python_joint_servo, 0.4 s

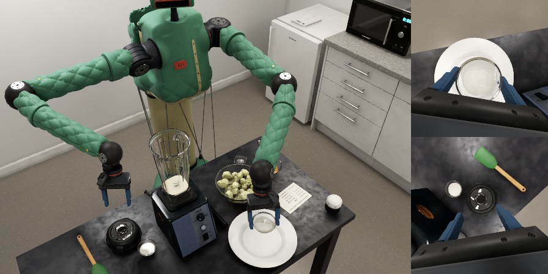R joints -26 96 19 115 75 -73 -116, 658 -633 183, 27 -18 -95, -55 -83 0, 75. L joints 85 2 -93 57 -106 62 34, 1016 -203 118, 39 -18 -90, -42 -91 0, 90. Torso joints 761. Camera 1597 -787 1267, -65 39 -66, 54 84 -4
right.servo_j([-0.449, 1.679, 0.337, 2.001, 1.304, -1.267, -2.017])
right.gripper.move(0.075)
left.servo_j([1.490, 0.041, -1.629, 0.999, -1.853, 1.089, 0.596])
left.gripper.move(0.090)
torso.move(0.761)

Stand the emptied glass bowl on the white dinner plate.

right.servo_j([-0.474, 1.692, 0.328, 1.990, 1.298, -1.231, -2.010])
left.servo_j([1.478, 0.037, -1.634, 0.991, -1.860, 1.077, 0.596])
left.gripper.move(0.075)
